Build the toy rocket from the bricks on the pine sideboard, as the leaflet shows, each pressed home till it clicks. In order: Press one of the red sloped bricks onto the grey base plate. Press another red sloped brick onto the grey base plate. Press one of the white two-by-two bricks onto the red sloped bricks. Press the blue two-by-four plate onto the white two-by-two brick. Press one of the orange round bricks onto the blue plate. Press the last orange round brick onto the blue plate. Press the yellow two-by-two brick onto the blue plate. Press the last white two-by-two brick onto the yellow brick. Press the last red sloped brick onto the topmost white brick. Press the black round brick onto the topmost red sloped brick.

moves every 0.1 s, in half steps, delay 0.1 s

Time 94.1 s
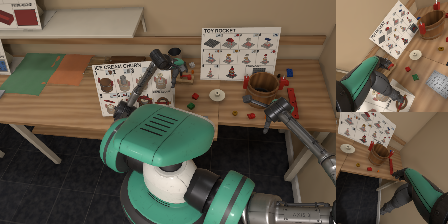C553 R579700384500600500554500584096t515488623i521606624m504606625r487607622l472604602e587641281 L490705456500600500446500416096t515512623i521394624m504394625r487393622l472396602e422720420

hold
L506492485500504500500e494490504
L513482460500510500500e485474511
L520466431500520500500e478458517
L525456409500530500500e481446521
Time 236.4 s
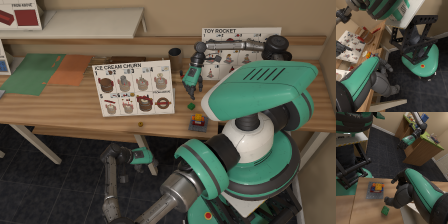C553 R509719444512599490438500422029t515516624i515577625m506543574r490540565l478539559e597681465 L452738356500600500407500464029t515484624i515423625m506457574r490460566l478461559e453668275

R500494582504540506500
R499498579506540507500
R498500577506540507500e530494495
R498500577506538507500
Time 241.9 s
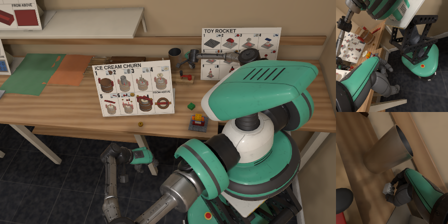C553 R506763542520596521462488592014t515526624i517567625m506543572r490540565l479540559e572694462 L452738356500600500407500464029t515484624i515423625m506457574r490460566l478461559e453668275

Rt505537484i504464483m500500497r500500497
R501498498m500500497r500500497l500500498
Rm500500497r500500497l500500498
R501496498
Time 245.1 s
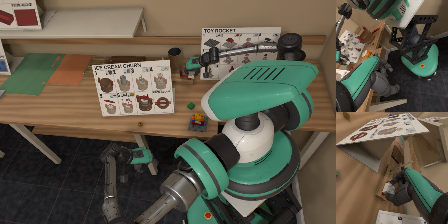C553 R505741496494596528403488520014t515527624i515566625m507545562r490543556l478542551e612679462 L452738356500600500407500464029t515484624i515423625m506457574r490460566l478461559e453668275

R508500441498460499500
R508500441498460499500
R506500440499460497500
R506498440499460497500
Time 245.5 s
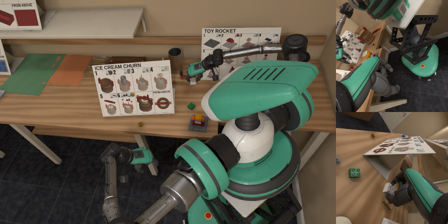C553 R506741483487596525401489492014t515527624i515566625m507545562r490543556l478542551e617679461 L452738356500600500407500464029t515484624i515423625m506457574r490460566l478461559e453668275

R506498440498460499500
R506500440498460499500
R508502441498460499500e503502499
R508502441499460497500
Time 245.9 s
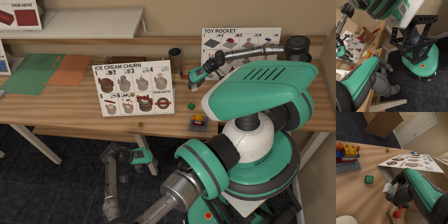C553 R507740471481596521407489464014t515527624i515566625m507545562r490543556l478542551e619681460 L452738356500600500407500464029t515484624i515423625m506457574r490460566l478461559e453668275

R505500442501460498500
R505500442501460498500
R505498444499460497500
R505498444498460499500
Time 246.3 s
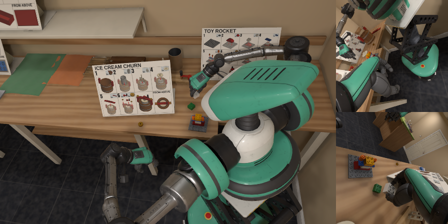C553 R508741459477596515421491440014t515527624i515566625m507545562r490543556l478542551e618682461 L452738356500600500407500464029t515484624i515423625m506457574r490460566l478461559e453668275

R503498443498460499500
R505498444501460498500
R505496444501460498500
R505494444500462500500e476496508
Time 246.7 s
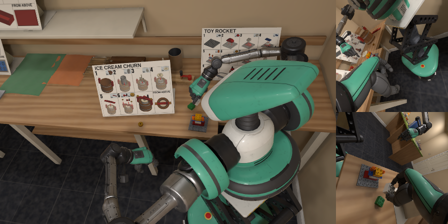C553 R509740447475596508441491420014t515527624i515566625m507545562r490543556l478542551e615683462 L452738356500600500407500464029t515484624i515423625m506457574r490460566l478461559e453668275

R504494446500462500500
R503496448500462500500
R503500454498466499500
R502506462498474499500
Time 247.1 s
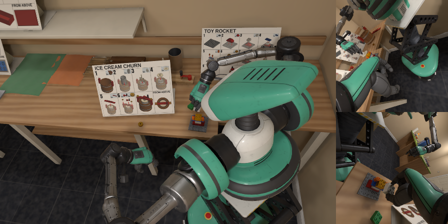C553 R510739435473596502465492407014t515527624i515566625m507545562r490543556l478542551e610683463 L452738356500600500407500464029t515484624i515423625m506457574r490460566l478461559e453668275

R501516477500484500500
R500526489
R501520498
hold
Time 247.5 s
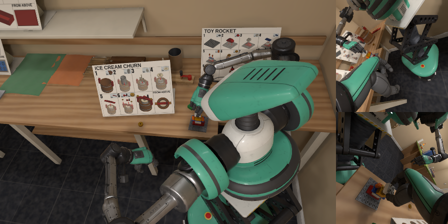C553 R510742430473596498477492403014t515527624i515566625m507545562r490543556l478542551e606685464 L452738356500600500407500464029t515484624i515423625m506457574r490460566l478461559e453668275

hold
hold
hold
R501502498
R503506499501500498500
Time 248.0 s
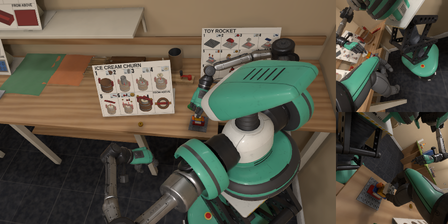C553 R510743430473596498477492403014t515527624i515566625m507545562r490543556l478542551e606685464 L452738356500600500407500464029t515484624i515423625m506457574r490460566l478461559e453668275

R503510499
R502510501
R502506501
R504502501
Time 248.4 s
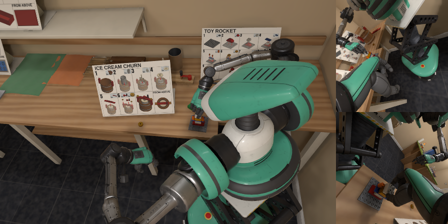C553 R510745430474597498477492403014t515527624i515567625m507545562r490543556l478542551e606686464 L452738356500600500407500464029t515484624i515423625m506457574r490460566l478461559e453668275

R501502503
R497502503
R496504500
R495504496
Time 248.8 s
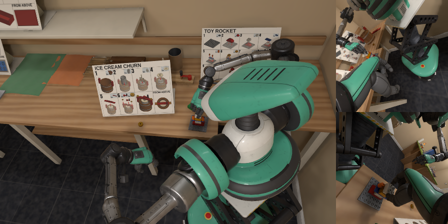C553 R510745430474597498477492403014t515527624i515567625m507545562r490543556l478542551e606686464 L452738356500600500407500464029t515484624i515423625m506457574r490460566l478461559e453668275

R500504494
R505504493
R507504498
R507504505e504494500
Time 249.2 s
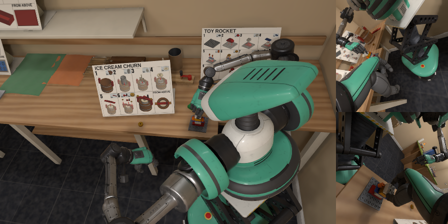C553 R510745429474597498477492403014t515527624i515567625m507545562r490543556l478542551e606686464 L452738356500600500407500464029t515484624i515423625m506457574r490460566l478461559e453668275

R502504507
R495504507
R495506502
R498506499
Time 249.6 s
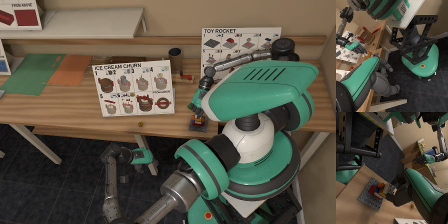C553 R510745430474597498477492403014t515527624i515567625m507545562r490543556l478542551e606685464 L452738356500600500407500464029t515484624i515423625m506457574r490460566l478461559e453668275

R499512497
R498520499
R498524499
R497526501
R496526500
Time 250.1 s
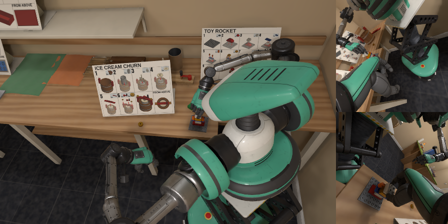C553 R510745430474596498477492403014t515527624i515566625m507545562r490543556l478542551e606685464 L452738356500600501407500464029t515484624i515423625m506457574r490460566l478461559e453668275

hold
R498516499
R500508500
hold
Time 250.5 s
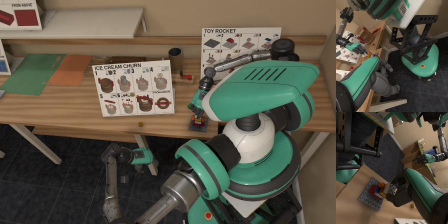C553 R510746430474596499477492403014t514527624i515566625m507545562r490543556l478542551e606686464 L452738356500600500407500464029t515484624i515423625m506457574r490460566l478461559e453668275

R500508500
hold
hold
R500500500
R500494500
